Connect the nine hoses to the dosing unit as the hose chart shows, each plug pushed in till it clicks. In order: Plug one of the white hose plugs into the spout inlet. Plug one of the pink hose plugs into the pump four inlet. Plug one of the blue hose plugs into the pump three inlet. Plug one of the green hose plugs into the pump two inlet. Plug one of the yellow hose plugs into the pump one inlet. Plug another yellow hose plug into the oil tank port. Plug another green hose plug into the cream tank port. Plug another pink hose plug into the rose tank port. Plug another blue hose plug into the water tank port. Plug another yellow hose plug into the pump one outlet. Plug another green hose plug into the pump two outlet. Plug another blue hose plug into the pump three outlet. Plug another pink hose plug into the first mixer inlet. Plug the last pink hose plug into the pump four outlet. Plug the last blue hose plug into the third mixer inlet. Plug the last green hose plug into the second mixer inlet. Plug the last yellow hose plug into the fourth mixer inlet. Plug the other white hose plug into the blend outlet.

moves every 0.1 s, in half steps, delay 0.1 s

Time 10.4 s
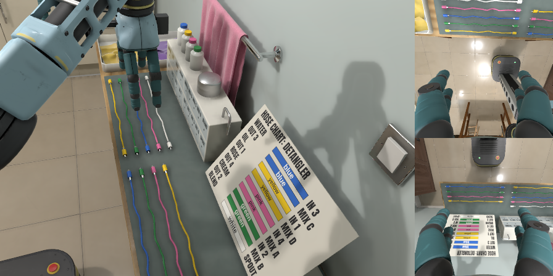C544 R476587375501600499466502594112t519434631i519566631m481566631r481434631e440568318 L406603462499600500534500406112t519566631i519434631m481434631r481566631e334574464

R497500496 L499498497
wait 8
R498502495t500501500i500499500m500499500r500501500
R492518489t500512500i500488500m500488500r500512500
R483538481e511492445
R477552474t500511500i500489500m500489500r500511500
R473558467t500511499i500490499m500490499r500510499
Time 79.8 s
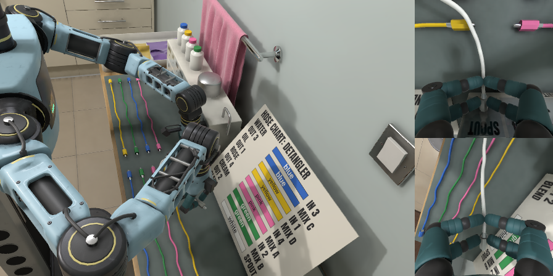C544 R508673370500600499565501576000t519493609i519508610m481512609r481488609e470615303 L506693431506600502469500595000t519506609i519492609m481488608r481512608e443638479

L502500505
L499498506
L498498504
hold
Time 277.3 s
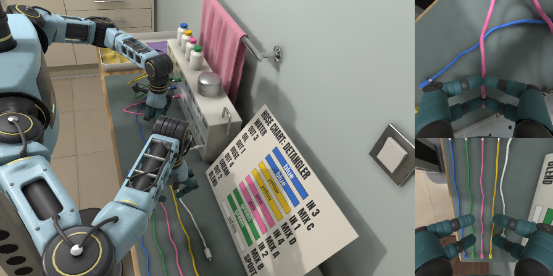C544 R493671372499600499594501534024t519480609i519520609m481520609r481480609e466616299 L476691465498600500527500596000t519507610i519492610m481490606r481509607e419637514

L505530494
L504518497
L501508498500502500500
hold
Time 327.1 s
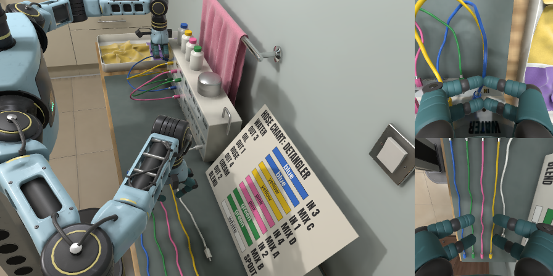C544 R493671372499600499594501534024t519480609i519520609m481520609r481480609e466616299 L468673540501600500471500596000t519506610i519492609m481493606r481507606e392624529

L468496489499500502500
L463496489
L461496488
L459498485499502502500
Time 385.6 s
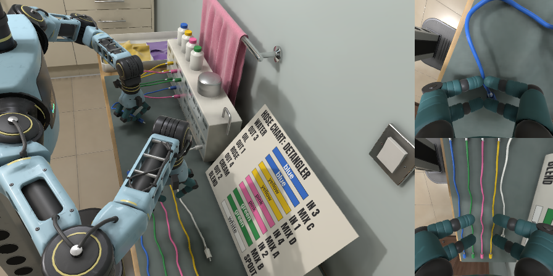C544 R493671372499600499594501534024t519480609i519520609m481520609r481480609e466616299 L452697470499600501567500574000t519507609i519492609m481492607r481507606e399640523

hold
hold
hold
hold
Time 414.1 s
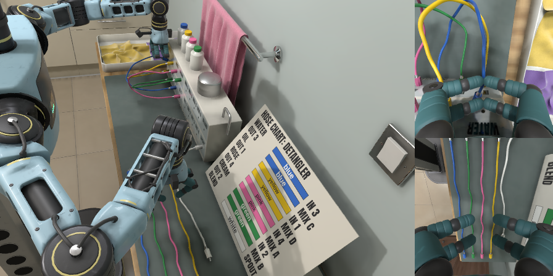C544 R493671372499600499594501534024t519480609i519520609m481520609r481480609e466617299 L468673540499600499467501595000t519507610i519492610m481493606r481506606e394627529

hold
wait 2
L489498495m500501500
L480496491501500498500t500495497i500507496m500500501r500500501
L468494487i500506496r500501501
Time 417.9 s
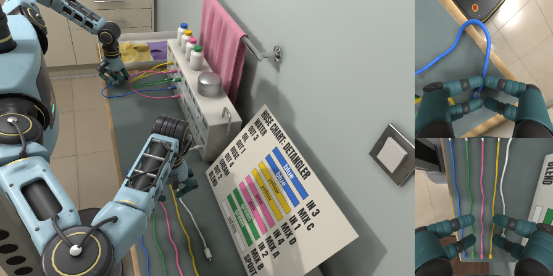C544 R493671372499600499594501534024t519480609i519520609m481520609r481480609e466617299 L424698524499600499408500539000t519506611i519492610m481491607r481508607e358606527

L512498512
hold
hold
hold
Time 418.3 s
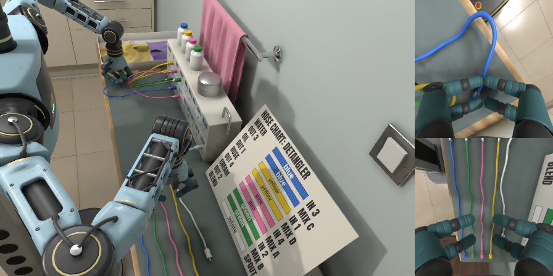C544 R493671372499600499594501534024t519480609i519520609m481520609r481480609e466617299 L426698527500600499406500535000t519506611i519492610m481491607r481508607e359608527

Lr500500501
Lt500501498i500501498m500497501r500503501
Lt500508499i500494499m500493502r500508502
Lt500511499i500489499m500490502r500511502
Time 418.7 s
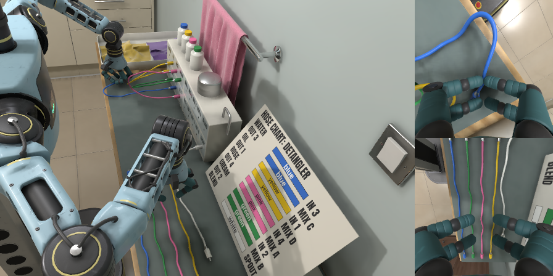C544 R493671372499600499594501534024t519480609i519520609m481520609r481480609e466617299 L426698527500600499406500535000t519508610i519491610m481490607r481509608e359608527

Lt500512499i500489499r500509501
Lt500507499i500493499m500493501
hold
Li500499500m500499500
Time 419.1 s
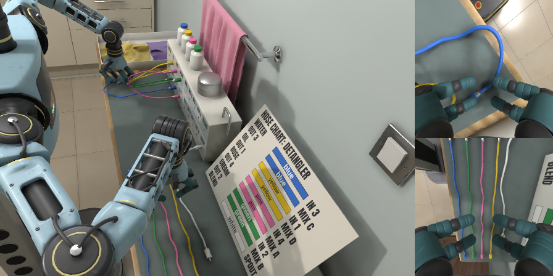C544 R493671372499600499594501534024t519480609i519520609m481520609r481480609e466617299 L426698527500600499406500535023t519520609i519481609m481481609r481519609e359608527

hold
hold
L498498499
L498494499
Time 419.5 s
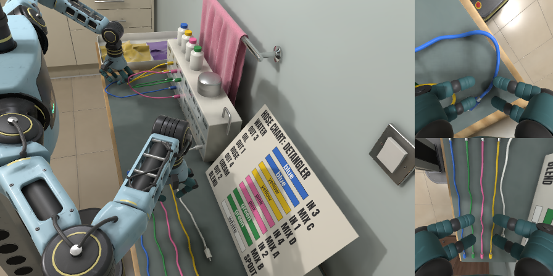C544 R493671372499600499594501534024t519480609i519520609m481520609r481480609e466617299 L426698527500600499406500535023t519520609i519480609m481480609r481519609e359608527

L500490500
L500488500
L500488500
hold
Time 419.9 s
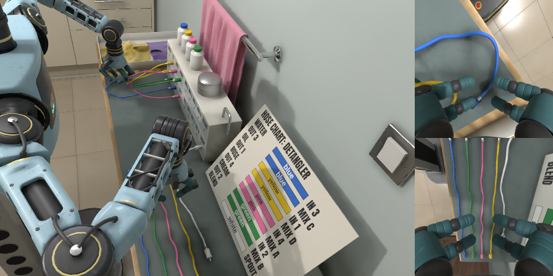C544 R493671372499600499594501534024t519480609i519520609m481520609r481480609e466617299 L426697527500600499406500535023t519520609i519480609m481480609r481519609e359607527

hold
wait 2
L500498500500504500500
L500498500500510500500
L501498503500518500500
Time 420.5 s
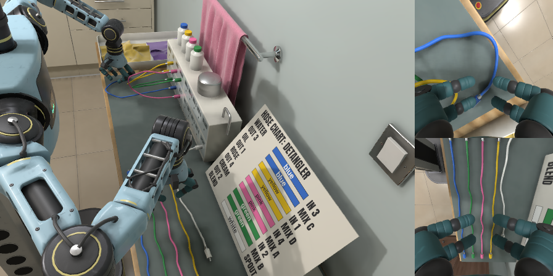C544 R493671372499600499594501534024t519480609i519520609m481520609r481480609e466617299 L426696527500600499406500535023t519520609i519480609m481480609r481519609e359607527

L500500504500524500500
L501500507498530499500
L503498508497536501500
L504498511499540502500
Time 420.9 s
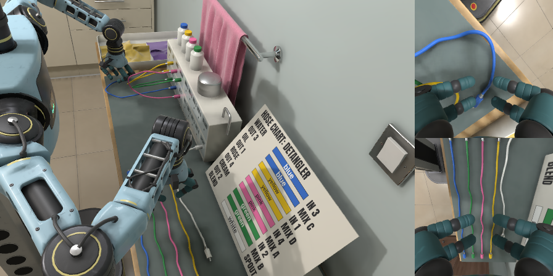C544 R493671372499600499594501534024t519480609i519520609m481520609r481480609e466617299 L427696528499600498412500547023t519520609i519480609m481480609r481519609e359607527

L504498511499544502500
L504498511500542500500
L505498509500540500500
L505498509500536500500
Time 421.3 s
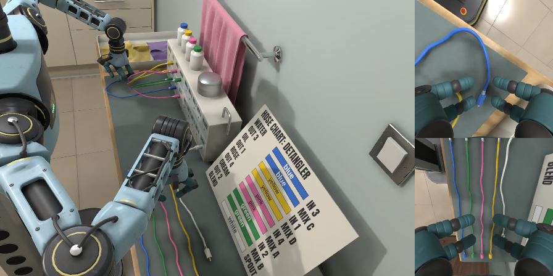C544 R493671372499600499594501534024t519480609i519520609m481520609r481480609e466617299 L428696530498600498426500567023t519520609i519480609m481480609r481519609e360609528

L503498508500530500500
L502498505500524500500
L501500503500518500500
L501500503500512500500
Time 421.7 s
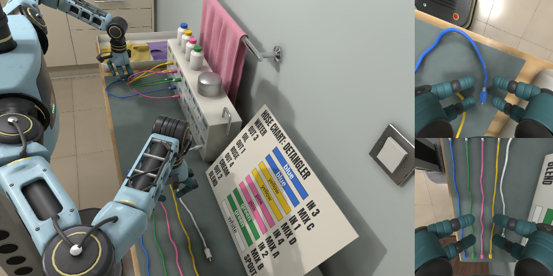C544 R493671372499600499594501534024t519480609i519520609m481520609r481480609e466617299 L429696532497600498440500580023t519520609i519480609m481480609r481519609e361609528

hold
hold
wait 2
L496502498500502500500
L495506497500504500500
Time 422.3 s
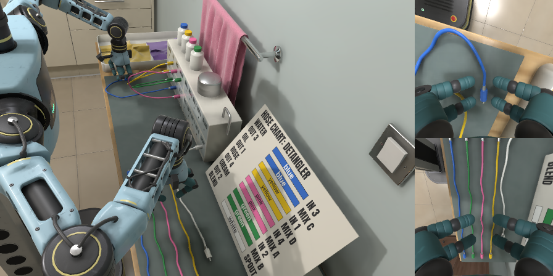C544 R493671372499600499594501534024t519480609i519520609m481520609r481480609e466617299 L429696532497600498444500583023t519520609i519480609m481480609r481519609e361610528

L492510498500508500500
L492512498500508500500
L494510499
L496508500
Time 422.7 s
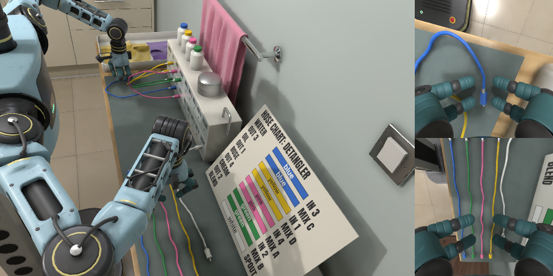C544 R493671372499600499594501534024t519480609i519520609m481520609r481480609e466617299 L428698532497600498447500585023t519520609i519480609m481480609r481519609e361610528

L498508499
L498510499
L498512499
L498510499
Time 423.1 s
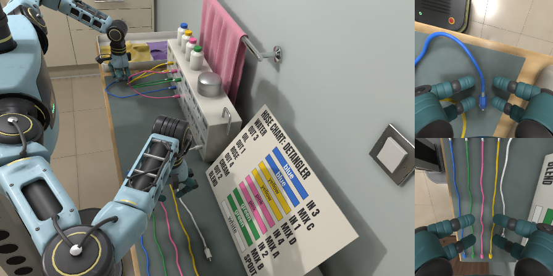C544 R493671372499600499594501534024t519480609i519520609m481520609r481480609e466617299 L428699532497600498448500586023t519520609i519480609m481480609r481519609e361611528

L498508499
L498506499
L498506499
hold
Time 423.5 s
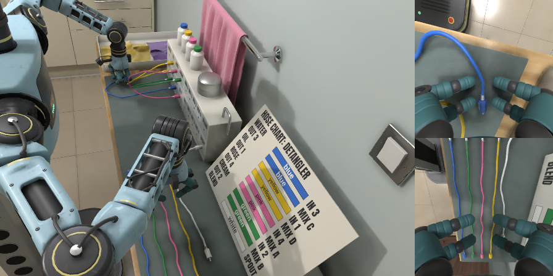C544 R493671372499600499594501534024t519480609i519520609m481520609r481480609e466617299 L428701532497600498448500585023t519520609i519480609m481480609r481519609e362611528

L499504497
L499504497
hold
L499504497
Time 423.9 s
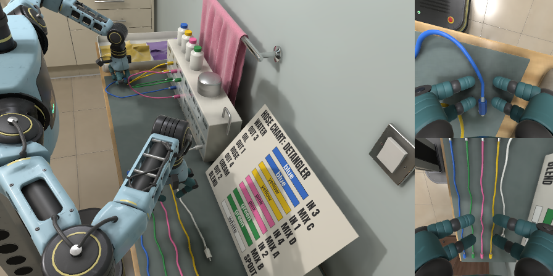C544 R493671372499600499594501534024t519480609i519520609m481520609r481480609e466617299 L428702532497600498448500585023t519520609i519480609m481480609r481520609e362612529

L498498499
hold
Lm500500501
hold
L499500497
hold
Lt500495500i500505500m500505500r500495500
hold
Li500505500m500505500r500495500
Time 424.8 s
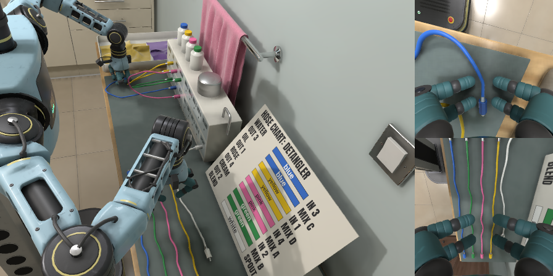C544 R493671372499600499594501534024t519480609i519520609m481520609r481480609e466617299 L428702532497600498448500585022t519519609i519481609m481481609r481519609e362612529

Lt500495500i500505500m500505500r500495500
Li500505500m500505500r500495500
Lt500495500i500505500m500503500r500495500
Lt500495500i500505500m500499500r500501500
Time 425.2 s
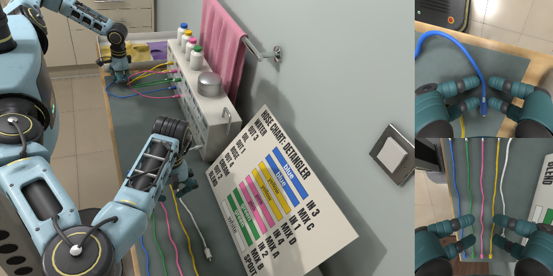C544 R493671372499600499594501534024t519480609i519520609m481520609r481480609e466617299 L428702532497600498448500585009t519513609i519487609m481487609r481513609e362612529

Lt500495500i500505500
Lt500495501i500505500
Lt500495500i500505500
Lt500499499i500502499m500501500r500499500
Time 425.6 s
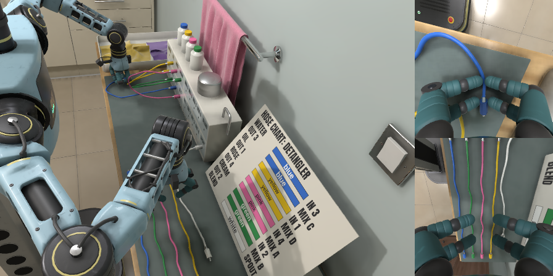C544 R493671372499600499594501534024t519480609i519520609m481520609r481480609e466617299 L428702532497600498448500585001t519508610i519491610m481486609r481514609e362612529

L498502499t500497497i500505496m500505498r500495498
Li500506495m500506497r500494497
Lt500496497
hold
